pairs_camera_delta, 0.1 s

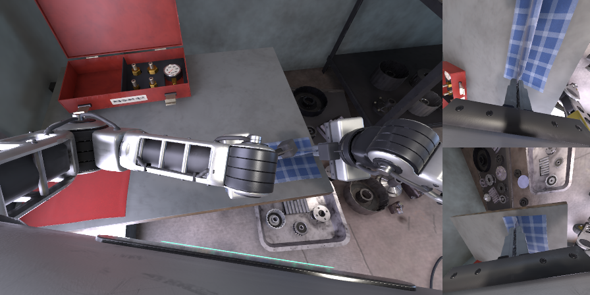R 227 6 499, -8 3 100, 12 99 -2, 3. L 24 33 485, -7 3 100, 12 99 -2, 2. Base. Head 8 60. Camera 495, 0 -50 -87

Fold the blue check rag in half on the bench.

R: position x=+1 y=+18 z=+10 rotation rx=+3.5 ry=-0.4 rz=+0.3 grip=+2 | L: position x=+2 y=+17 z=+9 rotation rx=+3.0 ry=-0.4 rz=+0.3 grip=-2 | base forward=+0 left=+0 turn_left=+0.0
